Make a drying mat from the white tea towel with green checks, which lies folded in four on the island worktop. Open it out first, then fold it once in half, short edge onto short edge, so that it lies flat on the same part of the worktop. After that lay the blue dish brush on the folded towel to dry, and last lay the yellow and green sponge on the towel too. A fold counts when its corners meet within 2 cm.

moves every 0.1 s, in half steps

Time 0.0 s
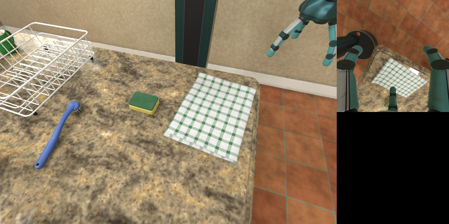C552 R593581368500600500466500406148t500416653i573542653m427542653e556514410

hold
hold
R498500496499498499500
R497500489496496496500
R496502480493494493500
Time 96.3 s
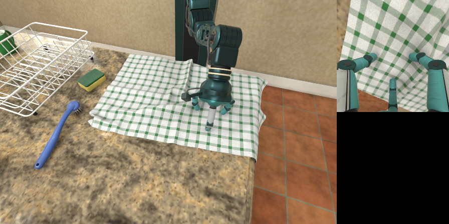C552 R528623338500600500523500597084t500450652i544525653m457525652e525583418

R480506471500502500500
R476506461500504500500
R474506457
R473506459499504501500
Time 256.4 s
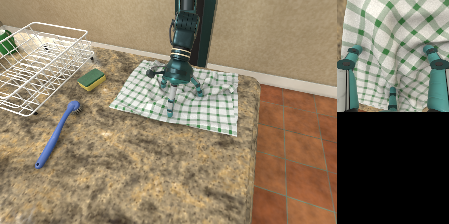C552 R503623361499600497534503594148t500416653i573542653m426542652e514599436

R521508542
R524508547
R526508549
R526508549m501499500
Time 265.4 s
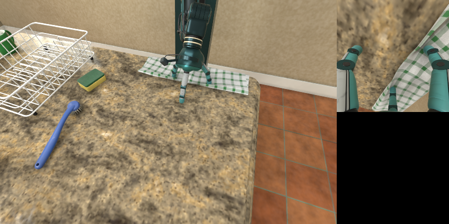C552 R513623376499600497534503594148t500416653i573542652m427542653e519606447

hold
hold
hold
hold
R494506486
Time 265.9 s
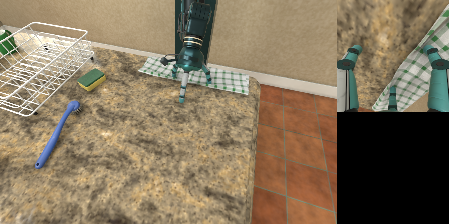C552 R513623376499600497534503594148t500416653i573542652m427542652e519606447

R487506469500502500500i497498502
R483506460
R483506457499502501500
R483506457499502501500
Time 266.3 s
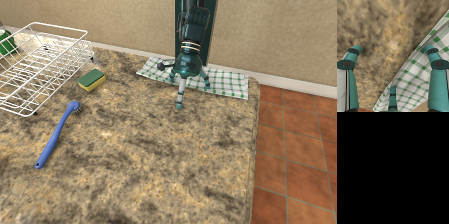C552 R510623369499600498535502593148t500416653i574543652m427542652e518603441

R483506457
R483506457497502500500
R483506457497504500500
R483506454
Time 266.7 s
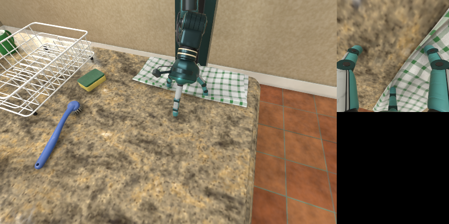C552 R507623360499600498537502593148t500416653i574543652m427542652e516599435

R481506453i495497502m504498502
R481506453
R483506451496502502500
R481506450
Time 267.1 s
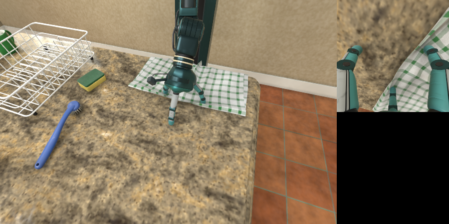C552 R504623351499600498538503592148t500416653i573542653m427542653e515594429

R481506450
R481506450499502501500
R482508448
R481508447497502500500
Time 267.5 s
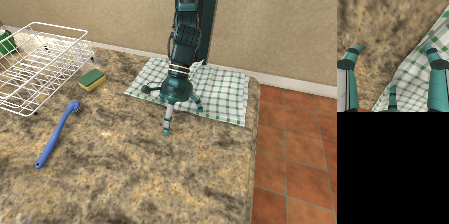C552 R500623341499600498539502592148t500416653i573542653m427542653e513587422

R481506447
R481506447m504498501
R481508447499502501500
R480508448
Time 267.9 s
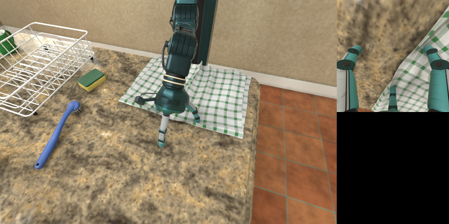C552 R497623332499600498540502592148t500416653i573542653m428542653e511578414

R481506450
R483506451496502502500
R484506455m502499501
R489506471
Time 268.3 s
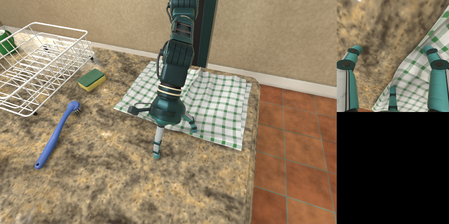C552 R493623322499600498541502591148t500416653i572542653m428542652e509563405

hold
hold
hold
R501484501i497498501m502499501
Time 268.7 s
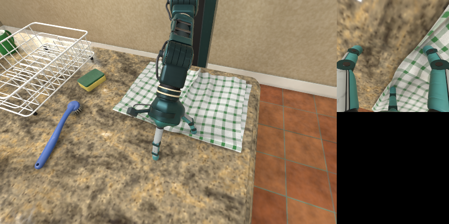C552 R493623321499600497541503591148t500416653i572542653m428542652e509559404

R503462506t500503500i497498500m504498501
R508442515t500509500i494497499m507496500
R512436528t500512500i492495499m509495499
R522446547500498500500t500510500i492495499m508495499
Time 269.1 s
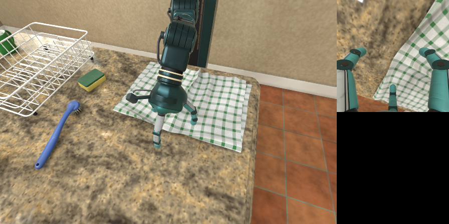C552 R495611325498600496541504591130t500426653i563537653m437536653e510567407

R531464564t500508499i491495499m509495499
R538484576500498500500t500506500i491495500m510494500
R540492581500498500500t500506500i490494500m510494500
R540496583501496501500t500506500i489494500m510494500
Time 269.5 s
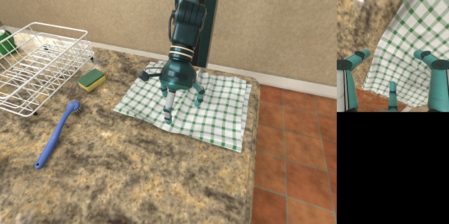C552 R501608338498600495540506592110t500434653i554531653m447531653e513581416

R541494585t500507500i496498500m504498500
R541494585503496500500t500508500i496498500m504498500
R540496583501496499500t500508500i498499500
R539496582t500500501i494497500m506497500
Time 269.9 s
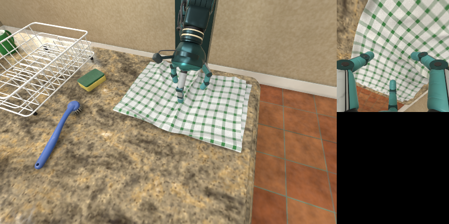C552 R510606358498600494537506593094t500444653i547527652m453527652e518592426

R541496582500498500500t500510499i481489497m519489497
R541494582501498501500t500501500i499500500m501500500
R540496581501496501500t500503499
R534496567
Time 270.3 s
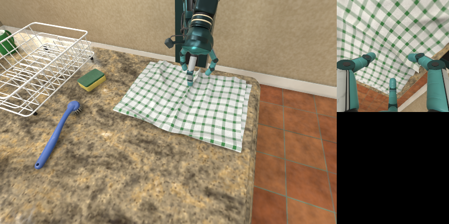C552 R518605372498600493535507593083t500447653i542524652m458524652e522599435

R526498551
R515500528i502501500m498501500
R506500511
hold
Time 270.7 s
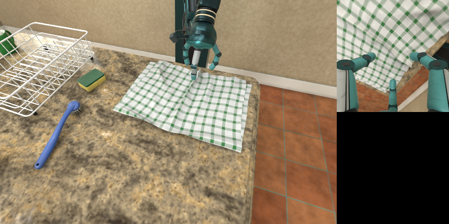C552 R521605379498600493535507593089t500447652i546526652m454526652e524601439

hold
hold
R481506515499504499500t500498500i502501500m498501500
R462510530497510497500
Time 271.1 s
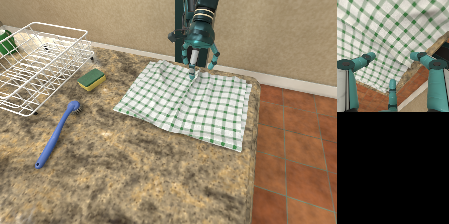C552 R519606381498600493537507593091t500446652i546527652m453527653e523602440

R448514542498516496500t500497500i503502500m497502500
R442514545498518496500
R441516546498518496500t500497500i503502500m497502500
R444516546500518497500i502501500m498501500
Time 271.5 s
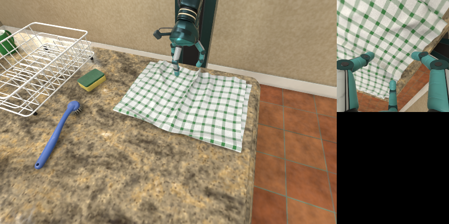C552 R507609390501600492548507587098t500443652i549529653m451529653e518606447

R444514546500518497500t500496500i503502500m497502500
R444514546498518496500t500498500i502501500m498501500
R441514546498516496500t500496500i504502500m497502500
R442516545498516496500t500498500i502501500m498501500
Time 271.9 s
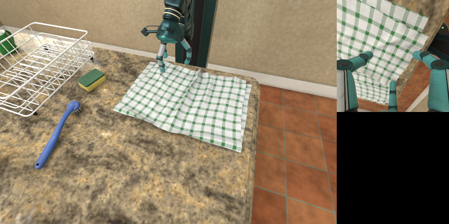C552 R496611400502600490558506581104t500439652i552530653m448530653e513609455

R448514542500516497500t500496500i503502500m497502500
R457512534500514497500
R475506521
hold
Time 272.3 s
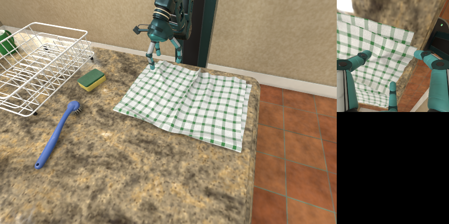C552 R488613405504599490565506576110t500436652i554531653m446531653e510611461

hold
hold
R503514500
R504530501
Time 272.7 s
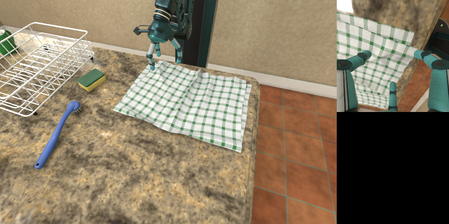C552 R489615405504599490564505576110t500436652i555531653m446531653e511611462

R503534503
R503528503
R501524501
R499522499
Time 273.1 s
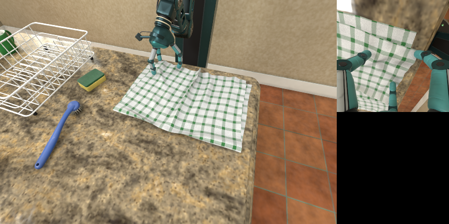C552 R489620406503599490564505576110t500436652i555531653m446531653e513612468

R490514499500502500500
R483506501
R476506500
R475506501
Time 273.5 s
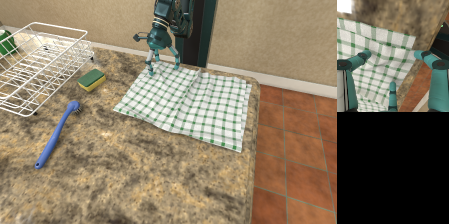C552 R486621406503600491565505576110t500436652i554531652m446531653e512612468

R475506504499502499500
R475506507i501501501
R476506505i502501501
R476504505
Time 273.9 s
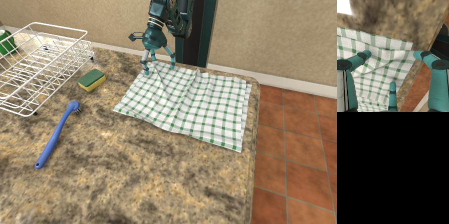C552 R482621407503600491566504575109t500436652i553531652m446531653e511612467

R475506504i503502501
R475506504497502500500
R476506500
R477506492i503502500
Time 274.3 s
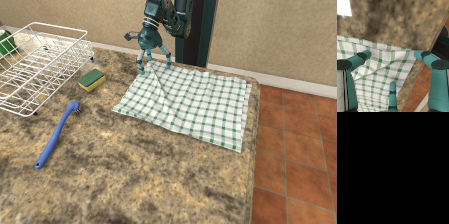C552 R477621407503600491567505574110t500436652i555532653m446531653e509612466

R481506485
R484506482497502497500
hold
Ri499499501
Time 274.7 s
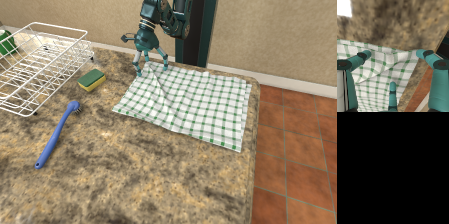C552 R475622405503600491568504574113t500436652i558534652m446531653e507611464

R499504499i497499501
hold
Ri496498501
R499506499i496497502
R499502499i495497502
R501484499
R510464495497498500500i495497501
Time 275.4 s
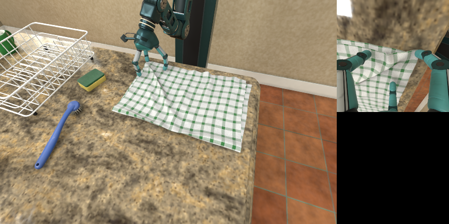C552 R475620405503600491568504574110t500436652i555532653m446531653e507611463

R533456485499492501500i498499500
R560460474500488503500i501500499
R582474464502482504500
R595486460502478507500i502501499
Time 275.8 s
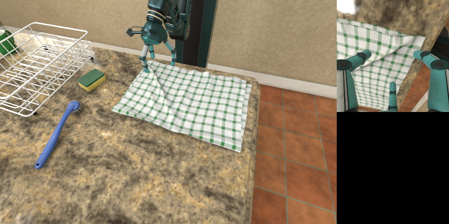C552 R485613400502600491562506579109t500436652i554531653m446531653e508609456

R600492457503478506500
R599494458502478504500
R599496461502478504500
R596498464502478504500
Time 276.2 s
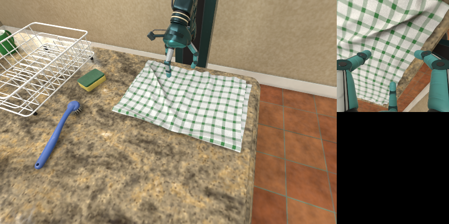C552 R503612393499600493550507586110t500436652i555532653m446531653e516608451

R595500465503480506500
R592500468502480504500
R592502471502480504500
R592504474502482504500
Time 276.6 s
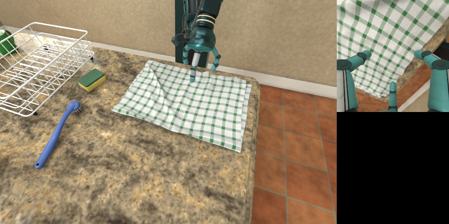C552 R524612385495600494535507594110t500436652i555532652m446531653e525606447

R590506477503482506500
R588506478502482504500
R587506477502482504500
R584506477502484504500
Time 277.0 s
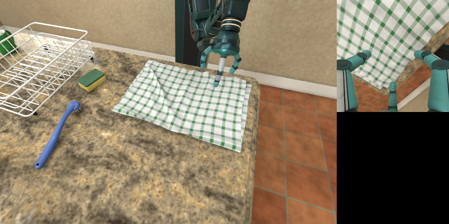C552 R543613380492600495522506597110t500436652i555532652m446531653e534603444

R571506482503486503500
R556504487501488501500
R531502493
R510502498500498500500
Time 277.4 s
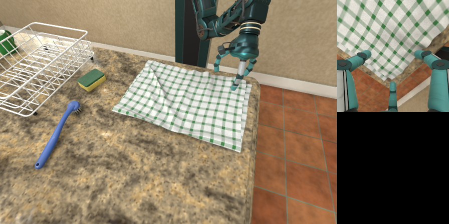C552 R554614377490599496514505599110t500436652i555532652m446531653e539600442

hold
hold
hold
hold
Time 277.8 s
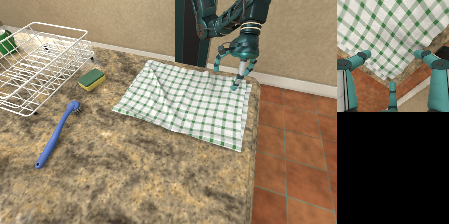C552 R554614377490599496514505599110t500436652i555532652m446531653e539600442

R503514503
R504526504
R502532504
R500526503
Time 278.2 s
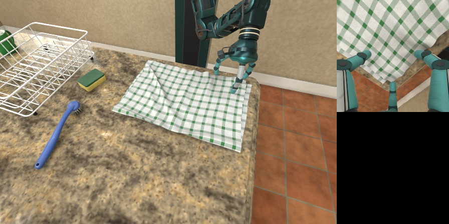C552 R555618378490599496514505599110t500436652i555532652m446531653e539602444

R500524500
R501520499
R504512496
R508506491
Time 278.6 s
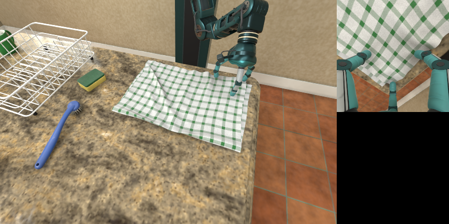C552 R555621378491600496514505599110t500436652i555532652m446531652e538602445

R511506485
R512506484
R514506488m499501500
R514506491
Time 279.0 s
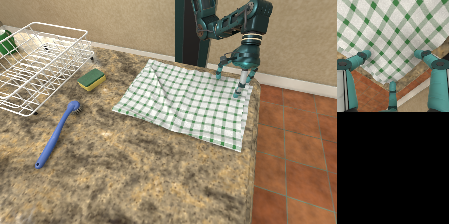C552 R557621375491600496514505599110t500436652i555532652m446531652e539601443

R514504491
R514504491m498501501
R511504494m498501501
R506502497m498501501
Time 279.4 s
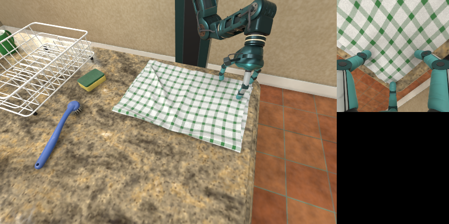C552 R560621374491600496514505599110t500436652i555532652m446531652e541600442

R500488500
R497472500t500503500i498499500m501500500
R490462499500502500500t500505500i494497500m506497500
R480464498501506496500t500502500i498499500m501500499
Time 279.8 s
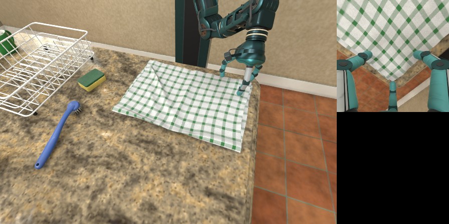C552 R559616373491600497515505599104t500440652i552530652m448530653e541599440

R469472498501510493500t500503500i497498500m503498500
R466478498502510491500t500507500i489494500m510494500
R477486498t500500501i499499500m502499500
Rt500502500i496498500m505497500
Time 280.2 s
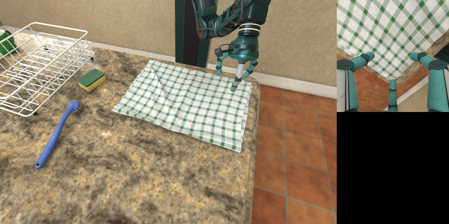C552 R553612373496600498521503598094t500443653i547527653m453527653e539598438

R500500500t500498500i505503500m496502500
hold
R499500501500502500500
R499500501
